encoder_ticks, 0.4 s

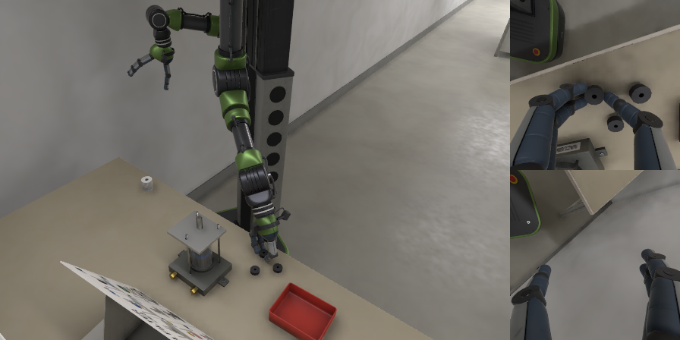R joints 0 -40 142 0 -111 0, 269 -220 272, 52 0 -85, 85 0 52, 126, tips 0 -75 146, 12 74 147, -12 74 147. L joints 83 -14 81 -19 -30 -153, 101 542 18, 0 0 -100, -13 99 0, 23, tips 0 21 145, 12 -20 147, -12 -18 146. Torso joints 816. Base. Camera 442 1222 882, -33 -73 -59, -92 38 4
2047,1597,3660,2047,791,2048,126,0,-75,146,12,74,147,-12,74,147,2996,1894,2975,1837,1708,312,23,0,21,145,12,-20,147,-12,-18,146,816,0,0,2048

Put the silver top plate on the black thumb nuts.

2044,1597,3660,2047,790,2050,126,0,-75,146,12,74,147,-12,74,147,2998,1841,3182,1897,1560,238,37,0,28,145,12,-27,147,-12,-26,146,816,0,0,2048
